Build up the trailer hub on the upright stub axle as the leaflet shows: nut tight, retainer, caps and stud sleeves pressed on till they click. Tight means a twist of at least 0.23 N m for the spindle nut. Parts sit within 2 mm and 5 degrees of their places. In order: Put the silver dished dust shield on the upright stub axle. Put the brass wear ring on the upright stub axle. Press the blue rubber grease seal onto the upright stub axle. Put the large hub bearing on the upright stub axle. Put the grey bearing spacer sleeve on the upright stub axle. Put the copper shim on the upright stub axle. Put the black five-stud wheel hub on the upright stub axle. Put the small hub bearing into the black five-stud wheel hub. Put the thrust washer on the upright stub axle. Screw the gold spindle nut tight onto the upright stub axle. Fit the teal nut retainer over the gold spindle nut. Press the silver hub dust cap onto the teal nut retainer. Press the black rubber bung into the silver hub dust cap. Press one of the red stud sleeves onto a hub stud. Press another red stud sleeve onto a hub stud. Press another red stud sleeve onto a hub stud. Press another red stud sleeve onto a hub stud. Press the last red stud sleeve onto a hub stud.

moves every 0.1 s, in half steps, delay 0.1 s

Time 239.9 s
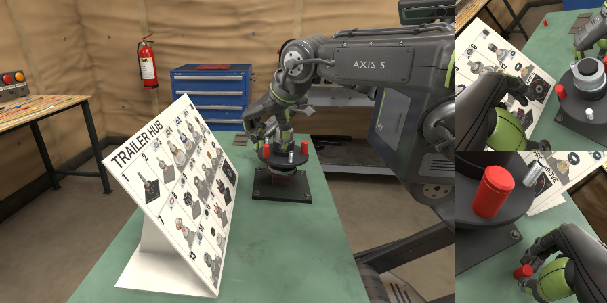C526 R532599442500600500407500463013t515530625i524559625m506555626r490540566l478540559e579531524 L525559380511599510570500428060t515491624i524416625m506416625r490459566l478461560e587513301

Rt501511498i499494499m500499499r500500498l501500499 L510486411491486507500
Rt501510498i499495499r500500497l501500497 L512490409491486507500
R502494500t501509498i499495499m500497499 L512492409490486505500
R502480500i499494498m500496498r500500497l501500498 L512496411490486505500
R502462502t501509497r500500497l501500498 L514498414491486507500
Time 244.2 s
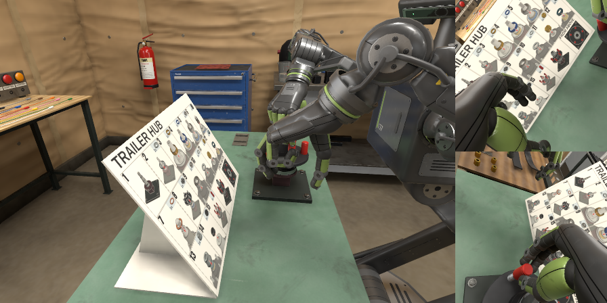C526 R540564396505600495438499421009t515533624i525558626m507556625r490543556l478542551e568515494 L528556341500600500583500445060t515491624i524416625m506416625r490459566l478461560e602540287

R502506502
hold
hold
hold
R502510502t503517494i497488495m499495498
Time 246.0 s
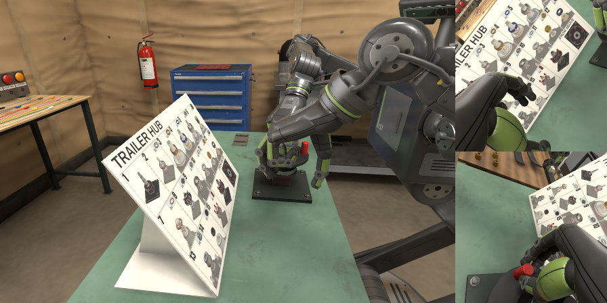C526 R540572395504600494438498421008t515533624i523558626m506554625r490543556l478542551e566518494 L528556341500600500583500445060t515491624i524416625m506416625r490459566l478461560e602540287

R502506502t500498500i500502500m500502500
R502504502t500496500i500504500m500505500e502492496
R502498502t500492500i500509500m500513501r500499502l500499501e504490496
R504488502t500492499i500509499m500513500r501497503l500500503e502494498
R502474502t500498500i500505500m500508501r500499505l500499504
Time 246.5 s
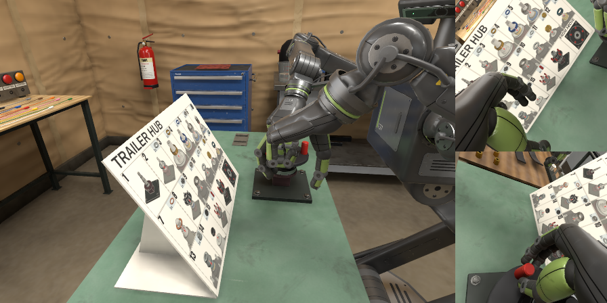C526 R540572395505600495438499421023t515526625i524565626m506563625r490542557l478541552e567517494 L528556341500600500583500445060t515491624i524416625m506416625r490459566l478461560e602540287

R502460504500502502500i500501500r500499503l501498506
R503434512500510502500r500501505
R504410522502518500500r500499505l500500502
R508406539502520500500t500501500l500500502
R505418558502520500500r500500502
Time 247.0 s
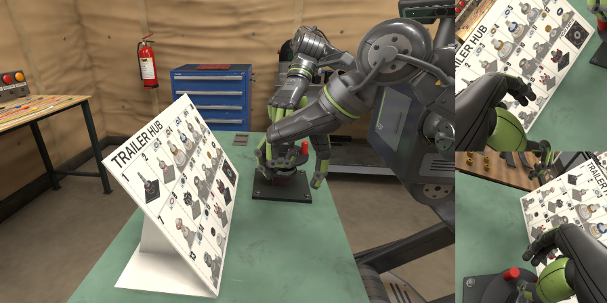C526 R540556399504600495431499427027t515526625i524567626m506568626r490541564l478540558e573508496 L528556341500600500583500445060t515491624i524416625m506416625r490459566l478461560e602540287

R487448575502520500500r500500501e536478545
R468478587500522500500e529496552
R454504588502522500500e518512549
R445522583502520500500e510520541
R441530580502520500500e507524537
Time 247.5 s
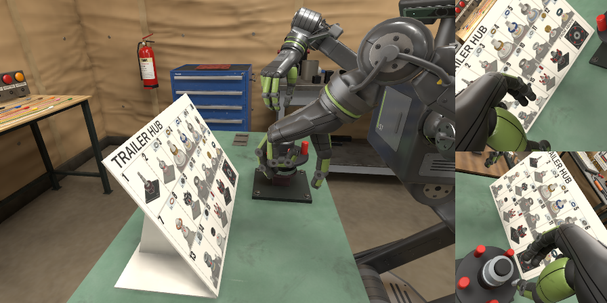C526 R533548420503600496418500443027t515526625i524567626m506568626r490540566l478539559e580508510 L528556342500600500583500445060t515491624i524416625m506416625r490459566l478461560e602540287

R443532579502520500500e507522534
R445532579502520502500 L502498502
R445532579502522502500
R443532581502522500500
R443530579502520500500
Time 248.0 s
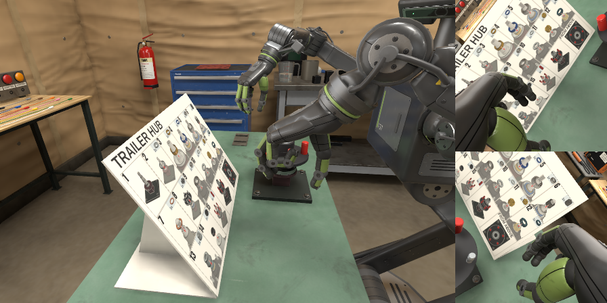C526 R516557442502600497408501460027t515526625i524567626m506568626r490540566l478539559e581515518 L528556342500600500583500445060t515491624i524416625m506416625r490459566l478461560e602540287

R443530579502520502500
R443530579502522502500
R443532579502522502500
R445532579502520502500
R445530579502520502500e492516501
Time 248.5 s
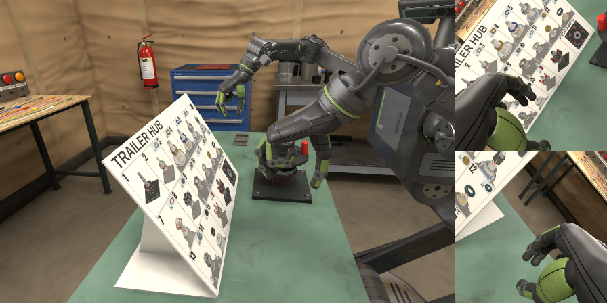C526 R499566464501600498402501479027t515526625i524567626m506568626r490540566l478539559e580522522 L528556341500600500583500445060t515491624i524416625m506416625r490459566l478461560e602540287

R443530579502522502500e492514497
R443530579502522502500
R443532579502520502500
R443530579502520502500
R445530579502522502500
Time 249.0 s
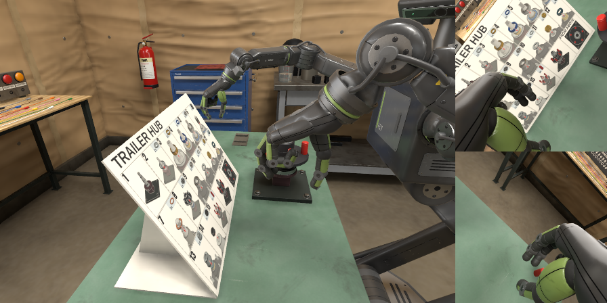C526 R483576486501600500400501499027t515526625i524567626m506568626r490540566l478539559e576528520 L528556341500600500583500445060t515491624i524416625m506416625r490459566l478461560e602540287

R447530575502520502500
R450530569502518502500
R464532549502512502500
R480532528502506502500
R493518511
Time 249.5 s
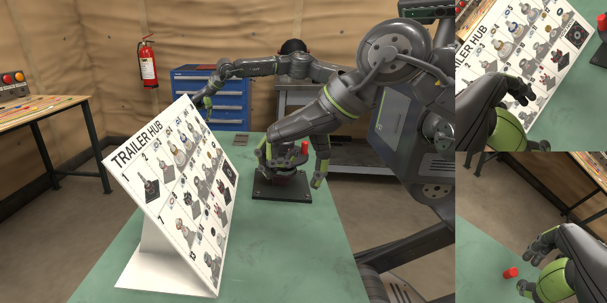C526 R470585503501600501401501514027t515526625i524567626m506568626r490540566l478539559e569536513 L528556341500600500583500445060t515491624i524416625m506416625r490459566l478461560e602540287

hold
hold
hold
R502514500498500500500
R500530498
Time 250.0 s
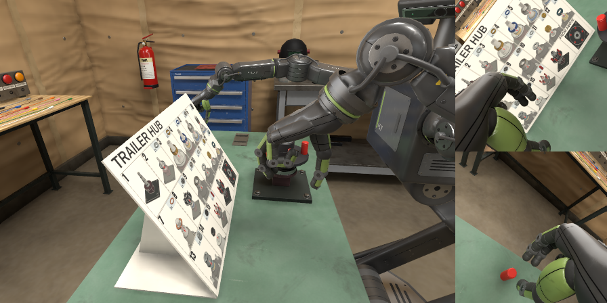C526 R469587504500600501401500515027t515526625i524567626m506568626r490540566l478539559e569537513 L528556341500600500583500445060t515491624i524416625m506416625r490459566l478461560e602540287

R500542496498500502500
R500542496498500502500
R502534500
R502522500
R504512502
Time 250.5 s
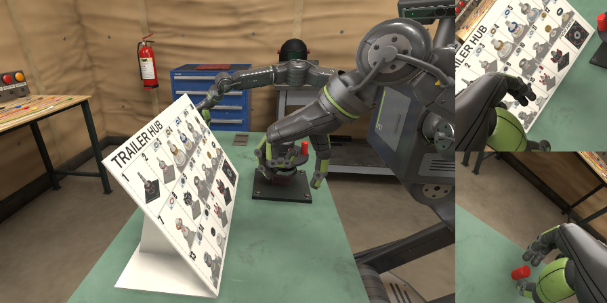C526 R469597503500600500401500515027t515526625i524567626m506568626r490540566l478539559e569542514 L528556342500600500583500445060t515491624i524416625m506416625r490459566l478461560e602540287

hold
hold
hold
Rt500506500i500494500m501494500
hold
Rt500506500i500494500m500494500
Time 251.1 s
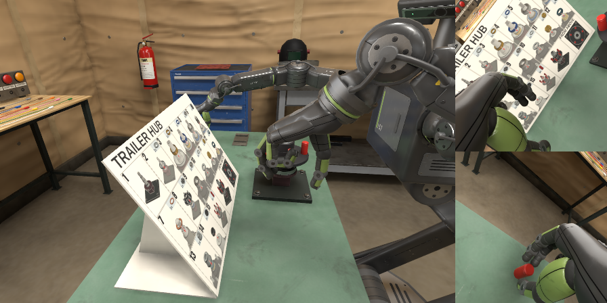C526 R469599503500600500401500515018t515530625i524563626m507564626r490540566l478539559e569542514 L528556341500600500583500445060t515491624i524416625m506416625r490459566l478461560e602540287

Rt500505500i500494500m500494500
Rt500505500i500494500m500494500
Rt500501499i500499499m500493499
R502498500t501506498i499497499m500498498l501500500
Rt501511496i499496498m499497497r500500498l501500498
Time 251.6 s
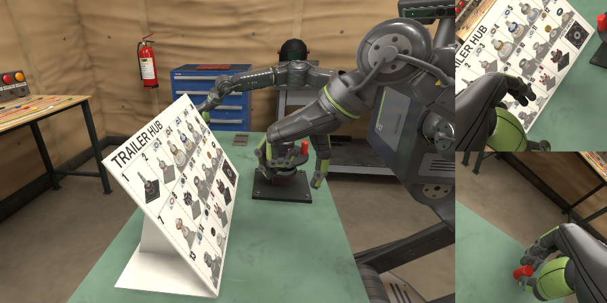C526 R469599502500600500401500515012t515532625i524559625m507558626r490540566l478539559e569542514 L528556341500600500583500445060t515491624i524416625m506416625r490459566l478461560e602540287

Rt501512497r500500497
Rt501510497l501500497
R504488502r500500497
R506472499i499495499r500500497l501500498
R517454486500496500500l500500498
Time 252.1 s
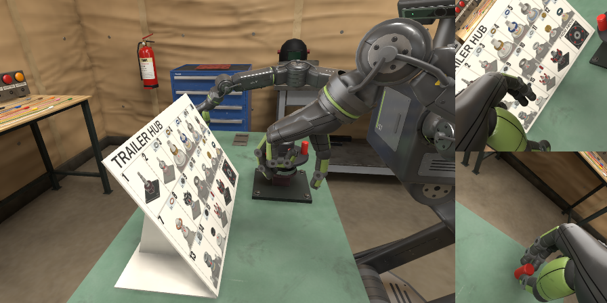C526 R469596502500600500401500515010t515534624i524560626m506559625r490540562l479539556e569541514 L528556342500600500583500445060t515491624i524416625m506416625r490459566l478461560e602540287

R535442469500488500500i499494498m500496498r500500497l500500498
R550438453500482500500l500500498
R561442442498480500500t501510497m500495498r500501497l500501498e533456531
R566448432498478500500t501511497i499494498l500501498
R566456426500476498500t501512497r500501498
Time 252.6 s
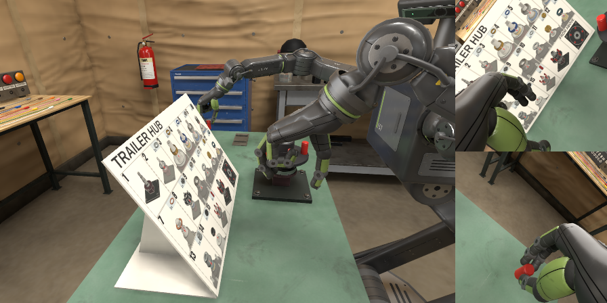C526 R482581489499600500400499499010t515534624i524559625m506559625r490541558l479540552e578530522 L528556342500600500583500445060t515491624i524416625m506416625r490459566l478461560e602540287

R563460422500476498500r500501498l500501499
R563462418500476498500i498493498m500495498
R563464418498478498500
R563464418498478498500r499502499
R563464418500476498500
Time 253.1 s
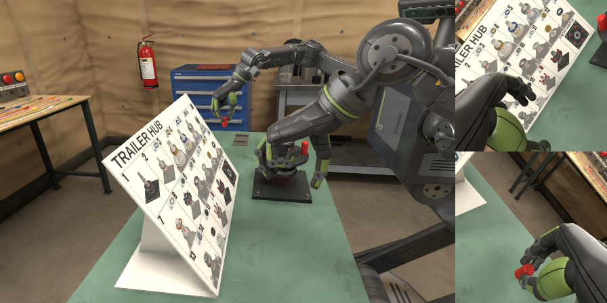C526 R499571466499600500403499477010t515534624i524559626m506559625r490542556l478541551e582523524 L528556341500600500583500445060t515491624i524416625m506416625r490459566l478461560e602540287

R561464418500476500500e501472486
R561464418500476500500e500470482
R561466418498476500500e496474478
R561470418498478498500
R559470416500478498500
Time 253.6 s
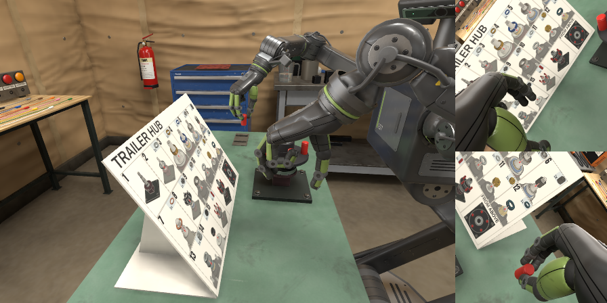C526 R516562443499600500410499456010t515534624i524559626m506559625r490543556l478541551e581516519 L528556341500600500583500445060t515491624i524416625m506416625r490459566l478461560e602540287

R553480415500478500500
R547488417500478500500
R538496432500482500500
R526502452498488500500
R516504472498494500500
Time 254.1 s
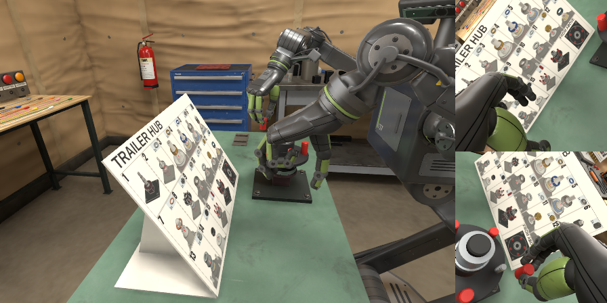C526 R527560422500600500419500441010t515534624i524559626m506559625r490543556l478541551e576513509 L528556341500600500583500445060t515491624i524416625m506416625r490459566l478461560e602540287

hold
hold
R502498502
hold
R502500500498500498500
R504502498
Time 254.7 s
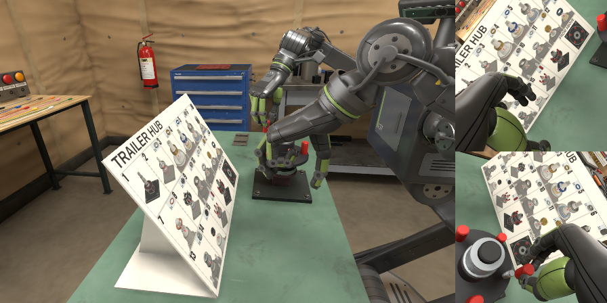C526 R528560421500600500420500440010t515534624i524559626m506559625r490543556l478541551e576513508 L528556342500600500583500445060t515491624i524416625m506416625r490459566l478461560e602540287

R504504498496500498500
R504506498496500496500
R504508500496500496500
R504508500496500498500e500502502
R502508502496500498500e500502502
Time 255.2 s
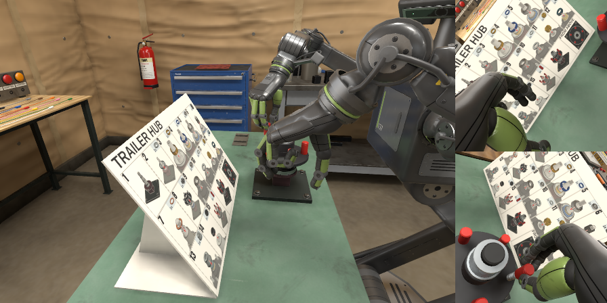C526 R528562420503600496420500440010t515534624i524559626m506559625r490543556l478541551e575514509 L528556341500600500583500445060t515491624i524416625m506416625r490459566l478461560e602540287

R502508502
R502510502
R502508502
R502506502
Rt500512496m500496499
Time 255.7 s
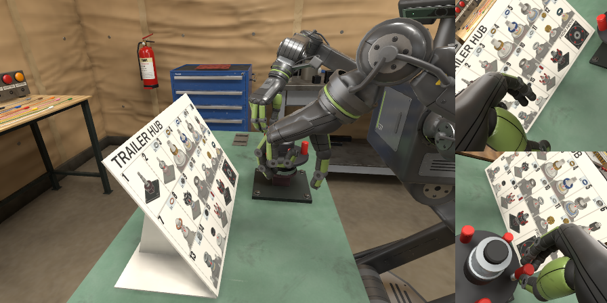C526 R528565420503600495420500440010t515534624i524559626m506559625r490543556l478541551e575516510 L528556341500600500583500445060t515491624i524416625m506416625r490459566l478461560e602540287

hold
hold
R502510502t502516494i498490496m500492497
R502522502t502519493i498488495m500490496
R502524502
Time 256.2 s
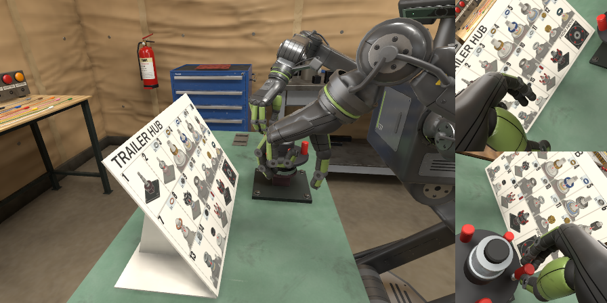C526 R528567420503600495420500440009t514535624i524559625m506559626r490543556l478541551e574517510 L528556341500600500583500445060t515491624i524416625m506416625r490459566l478461560e602540287

R502520502t503519493
R502516502
R502514502
R502514502
R502518504
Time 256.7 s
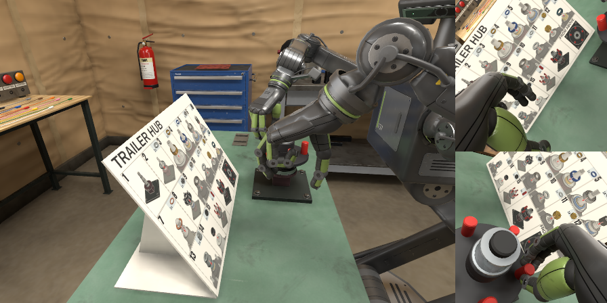C526 R528571420503600494420499440009t514534624i524558625m507559625r490543556l478541551e573518510 L528556342500600500583500445060t515491624i524416625m506416625r490459566l478461560e602540287

hold
R502516502502500498500
hold
hold
R502512504t503516495i498493498m499494498
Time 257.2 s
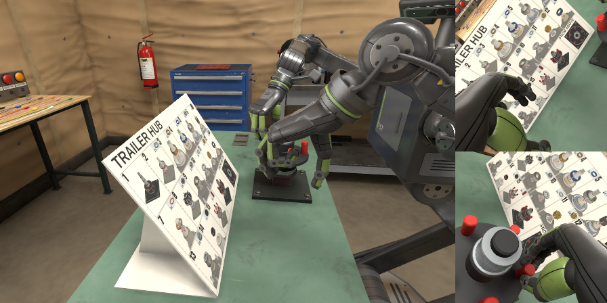C526 R528572420502600495420499440009t514534624i524557625m507559625r490543556l478541551e573519510 L528556341500600500583500445060t515491624i524416625m506416625r490459566l478461560e602540287

R502508504t501505498i499498499m500498499
R502506504t500499500i500501500m500501500
R500504504t500497500i500503500m500503500
R502502504t500495500i500504500m500505500
R502494502t501494500i500507500m500507500r500498504l500499502
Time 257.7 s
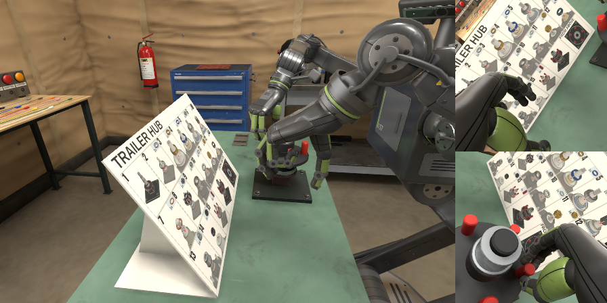C526 R528572420503600495420500440016t514531624i524561625m506562625r490543556l478541551e573519510 L528556341500600500583500445060t515491624i524416625m506416625r490459566l478461560e602540287

R502478502t501496500m500505500l501498505
R504462504i499503500r500498507l500499504
R509440515502508502500r500500504e520466504
R515420531502516502500r500500504l500500502e535452511
R527422550502520500500
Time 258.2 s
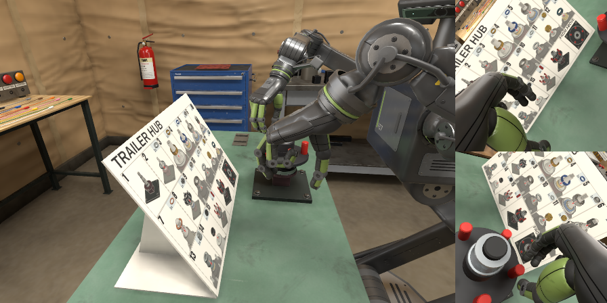C526 R529560423502600496416500445025t514527624i523566625m506567625r490541563l478540556e578512511 L528556341500600500583500445060t515491624i524416625m506416625r490459566l478461560e602540287

R534432565504520500500r500500502l501500502
R539442575504520500500r500500502
R539450579504520500500l500500502
R539454579504518502500r500499501l500500501
R539456575504518500500e560490541
